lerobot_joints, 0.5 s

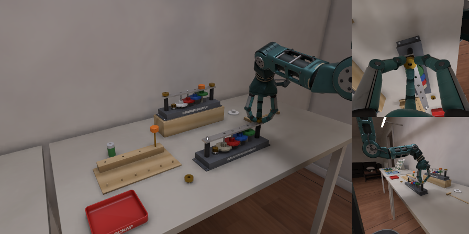R joints 2 -3 102 -26 -69 -137, 411 -58 908, 0 0 -100, -74 67 0, 20, tips 0 -19 152, 16 9 151, -16 9 151. Torso joints 840. Base. Camera -151 546 1257, 83 -39 -40, -44 -90 -3
{"j1.pos": 2.1, "j2.pos": -3.2, "j3.pos": 102.3, "j4.pos": -26.3, "j5.pos": -68.9, "j6.pos": -137.2, "grip.pos": 14, "thumb_x.pos": 0.0, "thumb_y.pos": -18.7, "thumb_z.pos": 151.7, "index_x.pos": 15.7, "index_y.pos": 9.0, "index_z.pos": 150.9, "middle_x.pos": -16.1, "middle_y.pos": 9.3, "middle_z.pos": 151.5, "t1.pos": 840.2, "forward.pos": 0.0, "left.pos": 0.0, "turn_left.pos": 0.0}

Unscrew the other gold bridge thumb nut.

{"j1.pos": 7.1, "j2.pos": -5.3, "j3.pos": 104.6, "j4.pos": -9.6, "j5.pos": -60.3, "j6.pos": -165.5, "grip.pos": 4, "thumb_x.pos": 0.0, "thumb_y.pos": 1.7, "thumb_z.pos": 140.8, "index_x.pos": -5.8, "index_y.pos": -4.4, "index_z.pos": 137.0, "middle_x.pos": 6.9, "middle_y.pos": -5.2, "middle_z.pos": 136.0, "t1.pos": 840.3, "forward.pos": 0.0, "left.pos": 0.0, "turn_left.pos": 0.0}
